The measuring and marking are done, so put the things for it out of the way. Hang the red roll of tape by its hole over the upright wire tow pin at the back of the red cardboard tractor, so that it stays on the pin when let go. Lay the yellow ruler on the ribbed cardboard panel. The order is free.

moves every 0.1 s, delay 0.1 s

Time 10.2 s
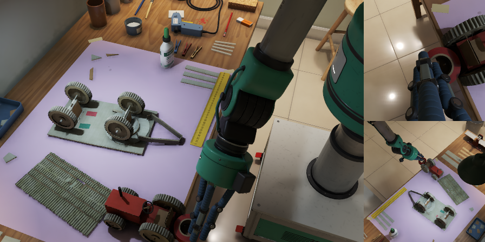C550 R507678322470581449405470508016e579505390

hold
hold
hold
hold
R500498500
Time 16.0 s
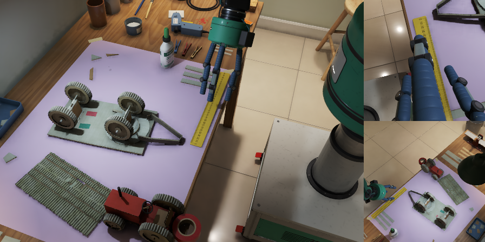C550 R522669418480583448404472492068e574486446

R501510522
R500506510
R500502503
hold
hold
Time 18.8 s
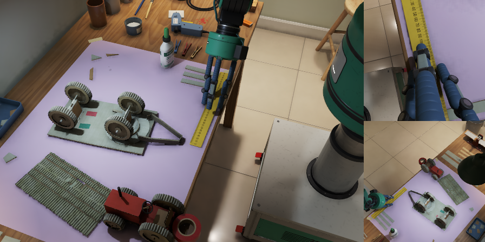C550 R522685423481584449404473491040e564499453

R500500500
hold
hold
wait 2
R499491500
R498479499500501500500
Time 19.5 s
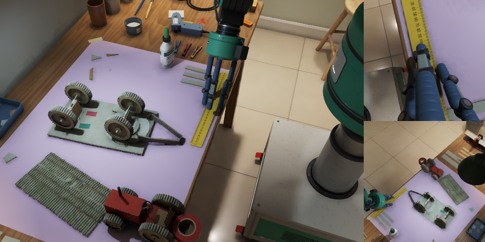C550 R522685423481584449404473491040e565498453

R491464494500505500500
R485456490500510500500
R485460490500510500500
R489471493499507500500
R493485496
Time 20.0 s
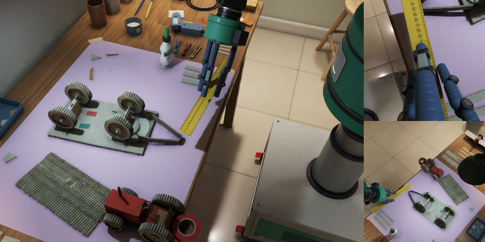C550 R517668420475584452404472502042e574484447

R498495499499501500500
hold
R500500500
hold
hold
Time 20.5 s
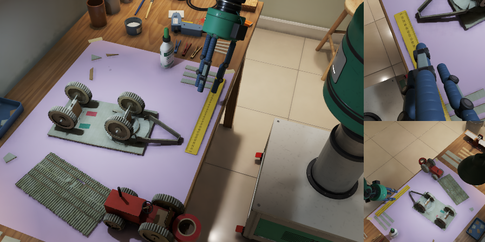C550 R516664419474584452404472505042e576482446

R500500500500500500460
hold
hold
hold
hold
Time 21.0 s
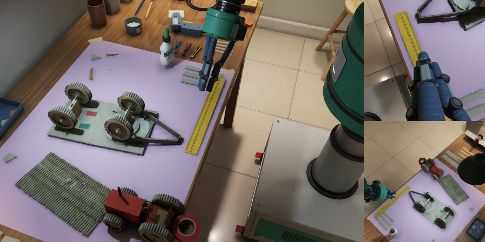C550 R515664419474584452404473505002e576482446

R504503500500498500540
R507507500500495500540
R507514500500492500540
R506518499500490500540
R504517499500492500540
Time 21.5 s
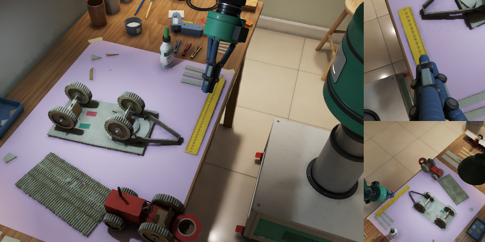C550 R518667419477584450404472499012e574484447

R502512500500494500532
R501506500
hold
Re503500499
hold
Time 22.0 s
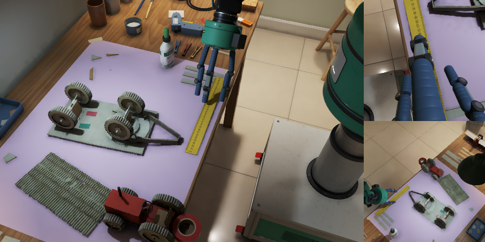C550 R519673419482584448404473490068e569489449

hold
R500499500
hold
R500503499500500500493
R499510498
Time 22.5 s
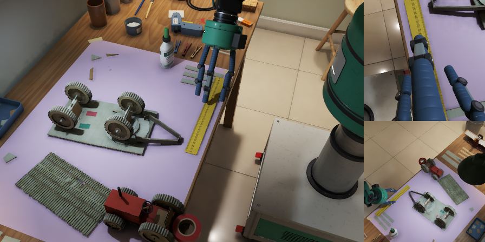C550 R519673419482584449404473490068e569489448

R499517497500500500485
R499520496
R500520496
R499516498
R500512500
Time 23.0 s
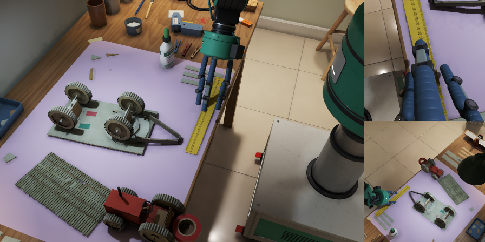C550 R518682417482584448404473490053e563498448

R500508501
R500504500
R500502500
hold
R500502500500500500490
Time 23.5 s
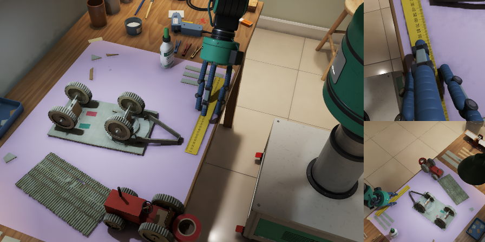C550 R518685417482584448404473490053e562499449

R500502500500500500490
R500502500500500500490
hold
R501502499500500500460
R500501499500500500460
R500501499500500500490
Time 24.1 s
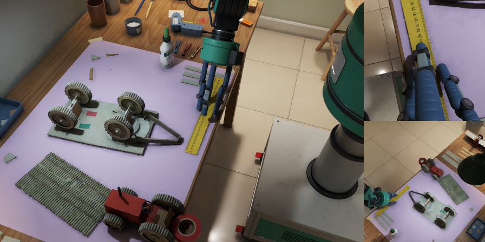C550 R518685417482584449404473490042e562499449

R500501499500500500460
R500501500500500500490
R500501500500500500490
R500501500500500500490
hold
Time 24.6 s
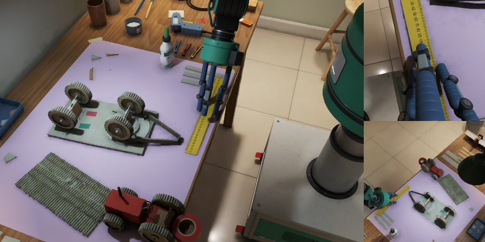C550 R518685417482584449404473490040e562499449

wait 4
R500491500
R498479499
R491464495500505500500
R485457491500510500500
R485460490500510500500
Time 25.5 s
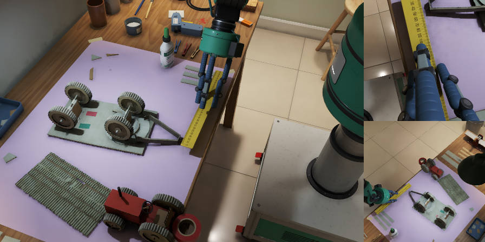C550 R515672415477584451404472497040e569488445

R489470492499507500500
R493485496499504500500
hold
R500500500
hold
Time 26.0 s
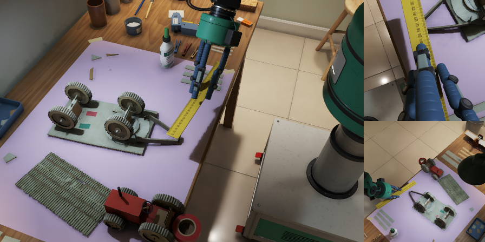C550 R511664413474584452404472504040e574482442

hold
hold
R494496496500503500500
R485490491500506500500
R473484483500511500500
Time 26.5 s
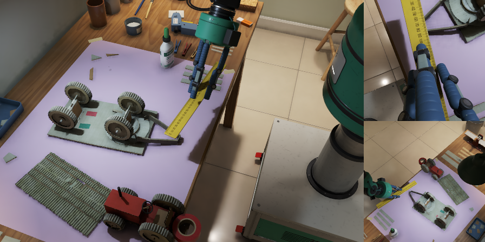C550 R508663412472584453404473508040e575481440

R463481478500515500500
R458483475500517500500
R457488474499518501500
R456493473499518501500
R457497473500518501500
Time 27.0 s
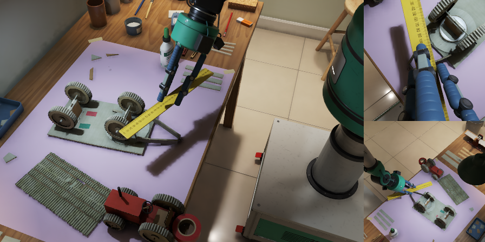C550 R487656399460584464411473537040e574479428

R456498474500519501500
R456498474500519501500
R455499474500519501500
R456500474500519501500
R457499474500518501500
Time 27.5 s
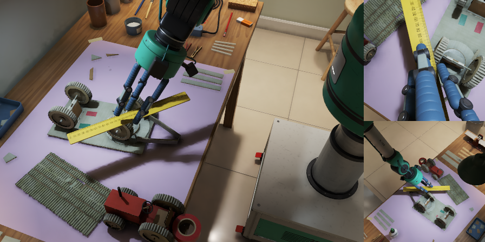C550 R465656386451584478427473562040e570485417

R456498474500518501500
R455499474500519501500
R457498474500519501500e495535479
R457498475500519501500
R455500475500518501500
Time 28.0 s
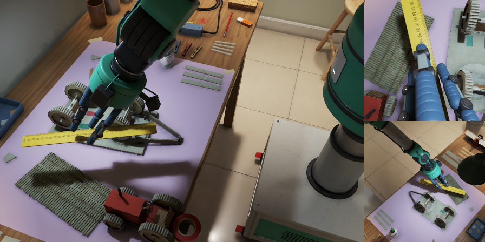C550 R440655371446584498455473585040e565503403

R459502476500518502500
R462505478500518502500
R468512481500516501500
R472516484500512501500
R481525489500507501500
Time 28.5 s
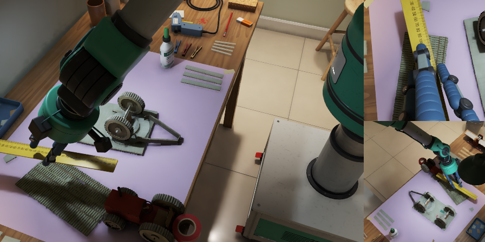C550 R423659361448584513480473594040e556517393

R487532494
R494540498
R498541500
R501534501500499501500
R501524502
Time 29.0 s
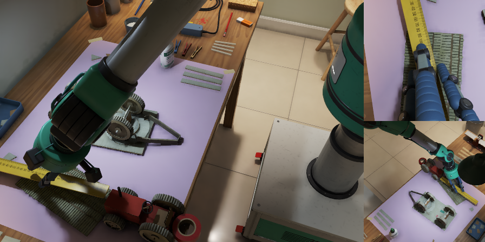C550 R418677358448584515484473595040e548534388

R500516501
R500512501
hold
hold
R500500500
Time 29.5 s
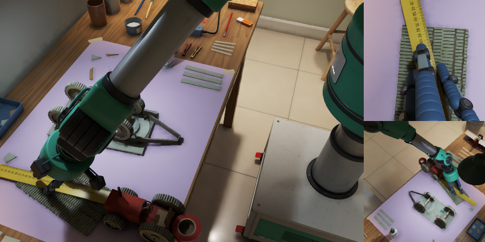C550 R418684358447584515484473595040e546540387

hold
R500500500500500500514
R500500500500500500508
hold
hold
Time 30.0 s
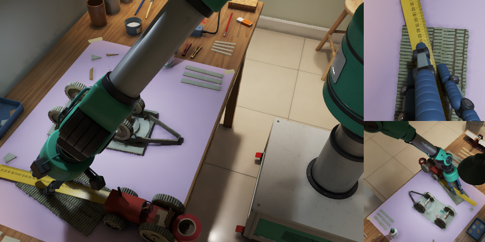C550 R418684358447584515484473595053e546540387

R501500501
R500494501
R501485500500500500518
R503472499
R507464498500500500535
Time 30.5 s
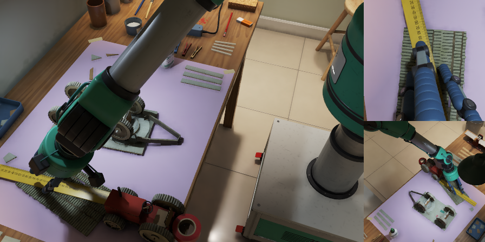C550 R418680358447584515484473595049e547538388

R508458497
R510459497500500500526
R508468498
R505478499
R502490500
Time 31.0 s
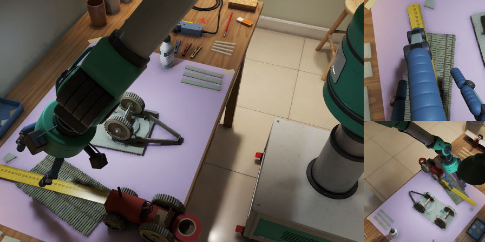C550 R423661357446583515484473595090e554523389

hold
hold
hold
hold
hold
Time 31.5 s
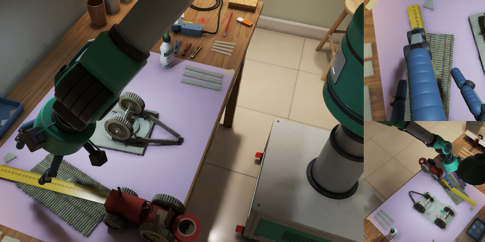C550 R423659357447583515484473595090e555521389

hold
hold
hold
hold
hold
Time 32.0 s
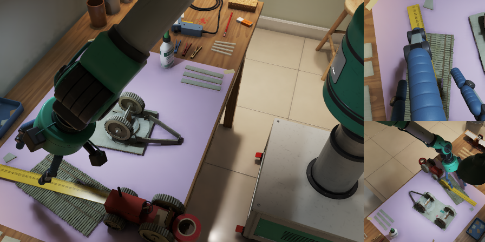C550 R423659357447583515484473595090e555521389

done
